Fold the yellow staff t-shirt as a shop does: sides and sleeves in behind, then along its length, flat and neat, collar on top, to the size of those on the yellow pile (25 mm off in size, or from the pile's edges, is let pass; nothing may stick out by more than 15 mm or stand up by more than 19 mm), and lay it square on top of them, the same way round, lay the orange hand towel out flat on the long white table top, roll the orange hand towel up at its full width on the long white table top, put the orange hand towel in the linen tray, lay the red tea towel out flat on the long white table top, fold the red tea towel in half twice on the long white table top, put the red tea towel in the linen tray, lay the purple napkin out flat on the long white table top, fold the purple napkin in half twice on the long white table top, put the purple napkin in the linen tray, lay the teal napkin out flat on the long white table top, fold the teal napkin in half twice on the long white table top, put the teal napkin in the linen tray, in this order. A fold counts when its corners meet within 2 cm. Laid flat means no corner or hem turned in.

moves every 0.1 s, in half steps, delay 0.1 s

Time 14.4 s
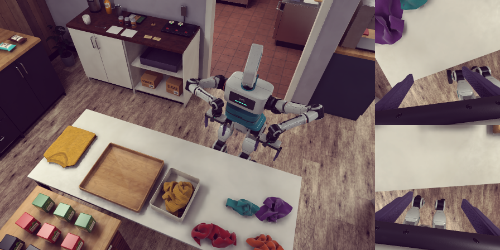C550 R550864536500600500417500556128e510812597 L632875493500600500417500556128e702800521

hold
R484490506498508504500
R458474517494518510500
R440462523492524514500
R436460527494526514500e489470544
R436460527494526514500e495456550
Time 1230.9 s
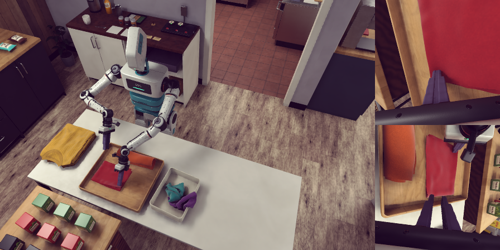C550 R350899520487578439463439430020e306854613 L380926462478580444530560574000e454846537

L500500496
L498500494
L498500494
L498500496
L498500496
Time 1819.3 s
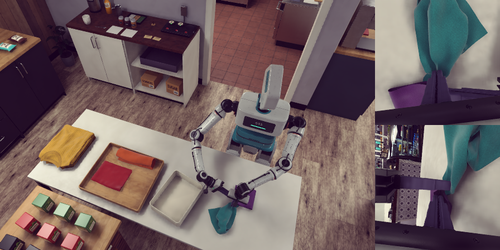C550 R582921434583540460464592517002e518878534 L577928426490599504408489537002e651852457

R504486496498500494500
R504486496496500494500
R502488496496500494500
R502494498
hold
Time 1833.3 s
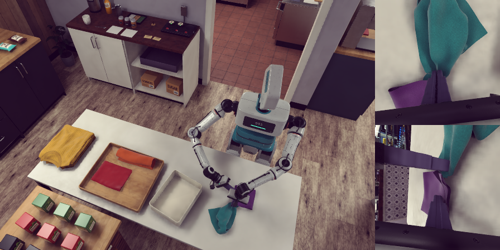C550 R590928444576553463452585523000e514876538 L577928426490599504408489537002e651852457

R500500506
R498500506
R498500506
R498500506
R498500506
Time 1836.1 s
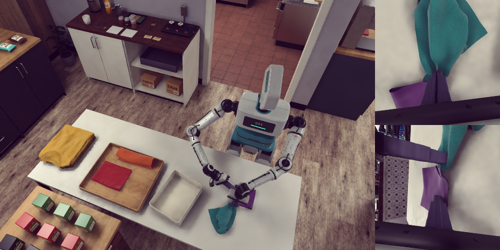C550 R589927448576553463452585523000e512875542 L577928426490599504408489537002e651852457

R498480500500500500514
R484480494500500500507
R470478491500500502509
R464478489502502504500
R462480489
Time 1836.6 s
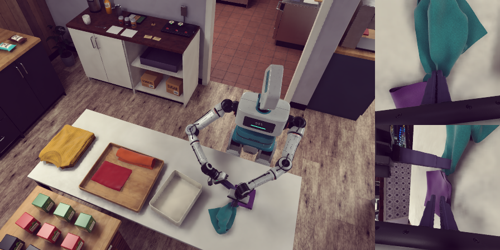C550 R584921447575554463451584524008e510872542 L577928426490599504408489537002e651852457

R462480489502502502504e490480496
R464480487502502502508
R466484485
R470490483500500500504
R474492480500502500500
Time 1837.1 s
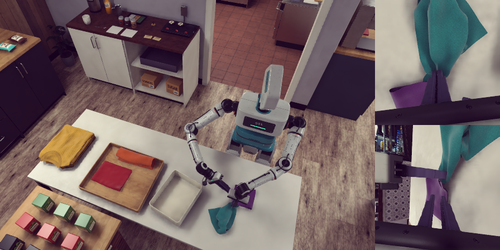C550 R574916443574556462450583525020e508868541 L577928426490599504408489537002e651852457

R474492480500502500504
R474492480
R476494482500502500500
R486496488
hold
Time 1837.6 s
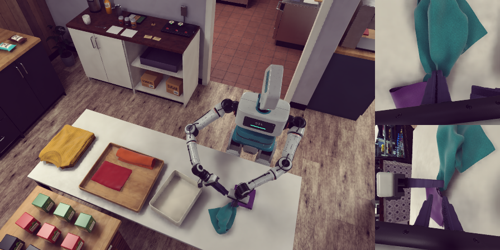C550 R568915438574556461451583526024e509868538 L577928426490599504408489537002e651852457

hold
hold
R494500496500500506505 L500500500502500504500
R488498492502500512503 L500500500502500508500
R486494490502500514500 L500500500504500510500
R486496490502500514505 L500500500504500510500
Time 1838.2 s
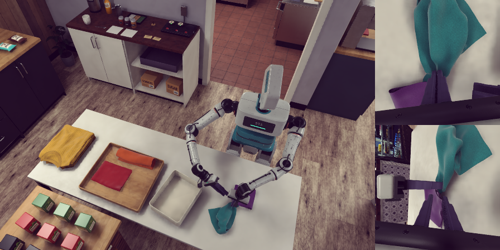C550 R566914437570560462446580527024e509865537 L577928426486599505408486537002e654853456

R484498492502500512500 L500500500504500510500
R484496490502500512503 L500500500504500510500e524502492
R486496490502500512500 L500500500504500512500e524502492
R486496490502502514500 L500500498504500512500e522506494
R486496490502502514500 L500500500504500510500
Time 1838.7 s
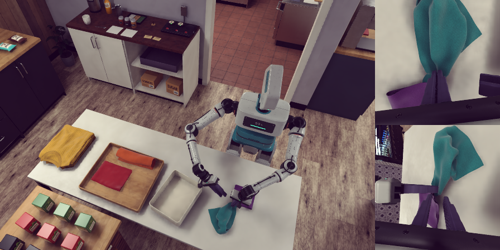C550 R562913435562569463437572528030e509860533 L578928426477597509410475536002e660855454

R486496490502500512504 L500500500504500510500
R484496490504500512500 L500500500504500510500
R486496490502500514500 L500500500504500510500
R486496490502500514500 L500500500504500510500
R484498492502500514503 L500500500504500510500
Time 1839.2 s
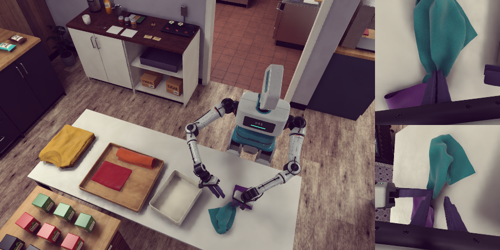C550 R558912432553577464429563530034e509856529 L578928426468594513413465535002e665857453

R484496490502502512500 L500500500504500510500
R486496490502502512500 L500498498504500512500
R486494490502500514500 L500498500504500512500
R486494490502500514503 L500500500504500510500
R484494490502500512500 L500500500504500510500
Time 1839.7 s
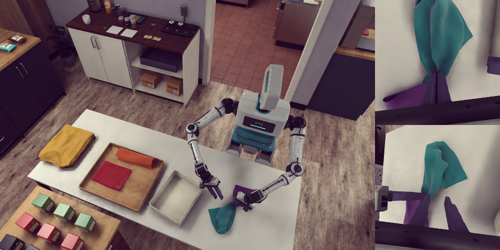C550 R554911429543584466422553532040e511852526 L578927425458590516417455533002e670860453

R484498490502500514500 L500500500504500510500
R486504484502500520500e512476476
R488510478504502524500
R486512474504502526500
R486514476504502526500
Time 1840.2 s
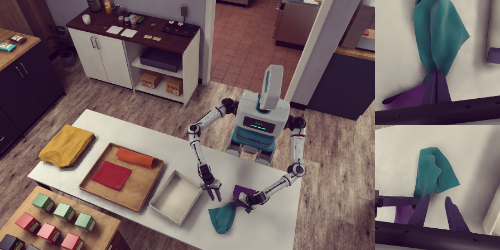C550 R550912425527591469414538534040e515847518 L578927425454587518419450532002e672862453

R488514476502502526500
R488514476502500526500
R488514476504500526500
R486512476504502526500
R486512476502502526500
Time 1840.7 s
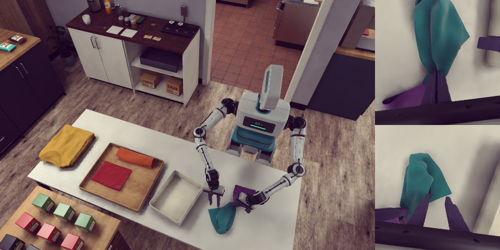C550 R546916418504596472408514536040e525844509 L578927425454587518419450532002e672862453

R488510478502502526500
R494506486502500516500
R498502494
hold
hold
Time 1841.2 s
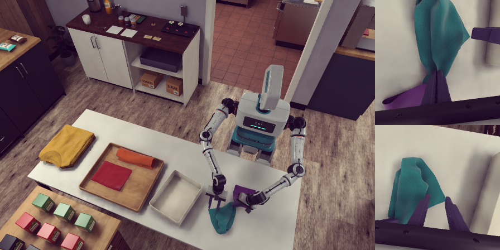C550 R543918415490596474407500536040e531843504 L578927425454587518419450532002e672862453

hold
hold
R502522496
R504542492502500500503
R506550490
R506546490
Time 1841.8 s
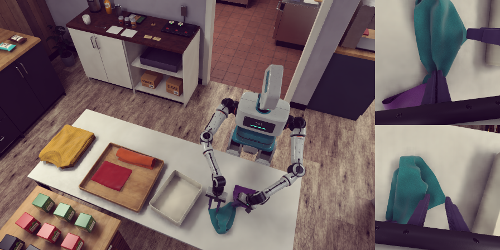C550 R544924413490596475407500536040e535848502 L578927425454587518419450532002e672862453

R504532494500500500500
R502518498500500500496
R500512500
R498512500
R498508500500500500506
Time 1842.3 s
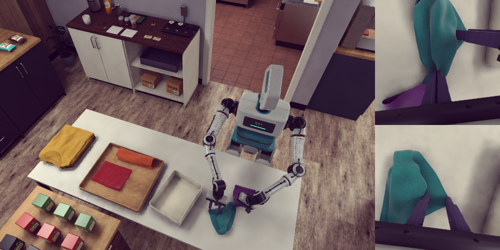C550 R545931413490596475407500536043e538851501 L578927425454587518419450532002e672862453

R500504500500500500497
hold
R500504500500500500495
hold
hold
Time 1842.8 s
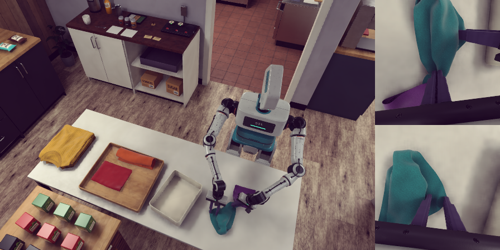C550 R545931412490596475407500536031e538851501 L578927425454587518419450532002e672862453

hold
R500504500502500500493
hold
hold
hold
R500504502500500500494
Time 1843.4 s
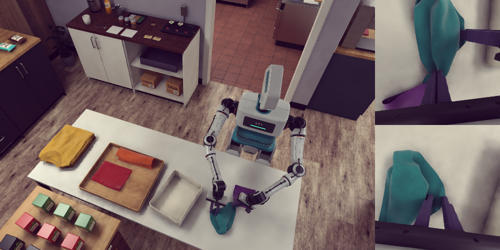C550 R545931412490597476407500536025e538851501 L578927425454587518419450532002e672862453

hold
hold
hold
R500504500500500500493
hold
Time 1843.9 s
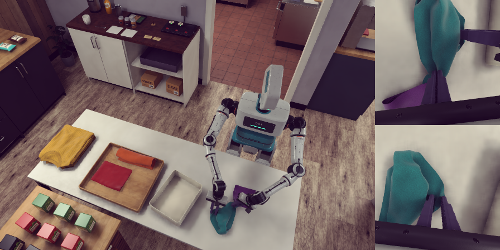C550 R545931412490596475407500536012e538851501 L578927425454587518419450532002e672862453

hold
hold
R498504502500500500496
hold
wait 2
R498504500502502500495
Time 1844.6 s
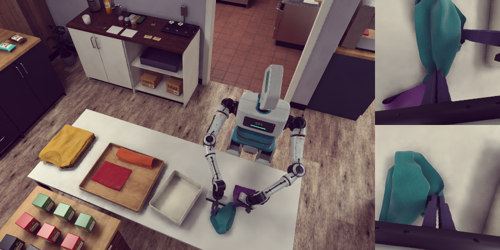C550 R545931412490596475407500536006e538851502 L578927425454587518419450532002e672862453

hold
R500504502500500500500
hold
hold
hold
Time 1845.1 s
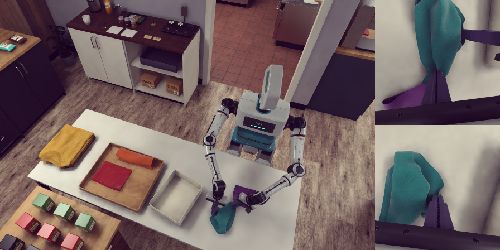C550 R545931412490596475407500537002e538851501 L578927425454587518419450532002e672862453

R498496502500500500500e496490500
R498482504496500502500
R498468504494500502500
R498462504494500502500 L500500500
R498460502494500502500
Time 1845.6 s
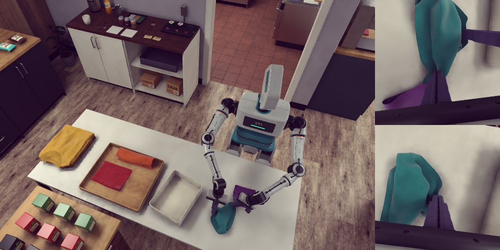C550 R544926413489595472407500537002e533847504 L578927425454587518419450532002e672862453

R498462502492500502500
R498472502494500502500
R500488502
hold
hold
